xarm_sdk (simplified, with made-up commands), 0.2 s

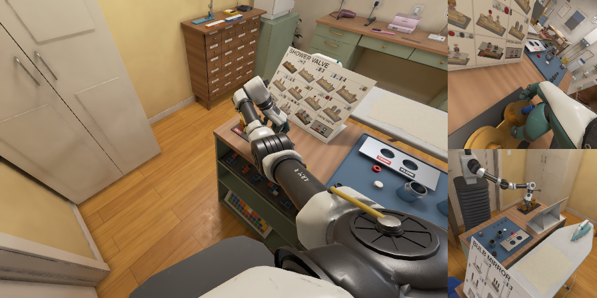R 502 -488 65, 1 0 -100, -71 -70 0, 59, tips 13 9 124, 24 83 125, 6 82 125, -10 42 57, -22 41 52. Base. Head -25 50. Camera 68 -37 642, 57 -27 -77, -42 -91 0
arm.set_servo_cartesian([502.1, -487.7, 65.0, -179.9, -0.4, -45.2])
arm.set_gripper_position(521)
arm.move_thumb(13.0, 9.1, 124.3)
arm.move_index(24.0, 83.4, 125.4)
arm.move_middle(5.8, 82.3, 125.5)
arm.move_ring(-9.9, 42.0, 57.2)
arm.move_little(-21.8, 40.6, 52.5)
base.move(0.0, 0.0, 0.0)
head.move(-25.0, 50.0)

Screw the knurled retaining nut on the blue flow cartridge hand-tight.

arm.set_servo_cartesian([501.1, -486.6, 65.9, -179.8, -0.3, -28.2])
arm.set_gripper_position(554)
arm.move_thumb(14.7, 7.5, 124.3)
arm.move_index(24.0, 84.8, 125.3)
arm.move_middle(6.8, 85.3, 125.5)
arm.move_ring(-9.9, 40.0, 63.2)
arm.move_little(-20.8, 39.6, 58.5)
base.move(-0.1, 0.1, 0.0)
head.move(-24.9, 50.0)
